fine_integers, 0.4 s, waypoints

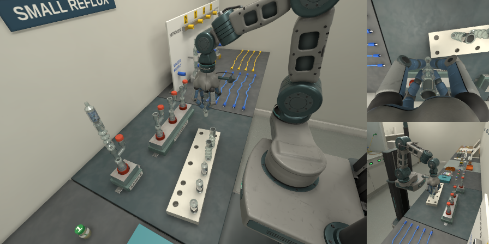R 398 -179 176, 0 0 -100, 70 71 0, 21, tips 0 -19 156, 20 0 157, 0 21 157, -20 0 156. Base. Camera 193 390 604, 38 -65 -66, -89 -45 -7
39835,-17943,17647,-11924,-29063,-69,2116,0,-1937,15647,2017,0,15657,0,2079,15672,-2011,0,15636,0,0,0

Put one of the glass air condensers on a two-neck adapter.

50446,-23726,26410,-11933,-29068,-22,621,0,-1142,15305,724,0,15010,0,675,15014,-730,0,15026,-1,0,2
